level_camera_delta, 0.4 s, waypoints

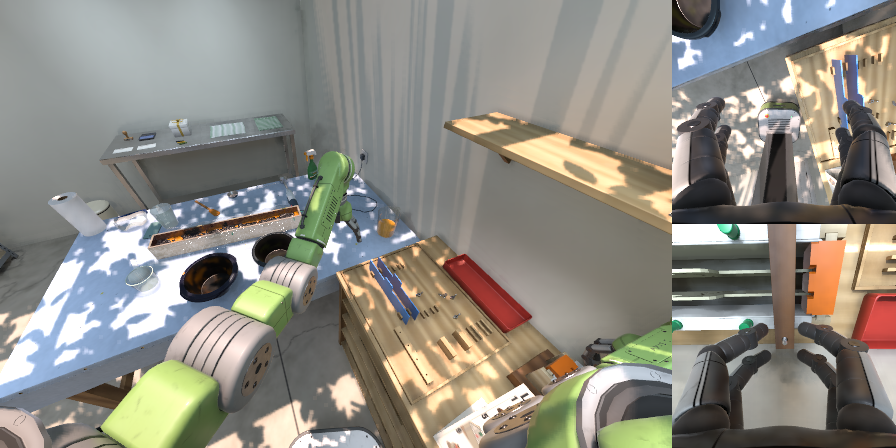R 704 683 166, -1 100 -1, -41 0 91, 32, tips 18 -25 147, 18 24 146, -18 24 147, -18 -24 147. L 0 544 519, 0 100 0, 100 0 6, 126, tips 18 74 147, 18 -74 147, -18 -74 147, -18 74 147. Base. Camera 837, 0 69 73, 100 0 0

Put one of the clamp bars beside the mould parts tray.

R500505500500500500501t500500500i500501500m500501500r500499500 L500500500500500500500 B500500500
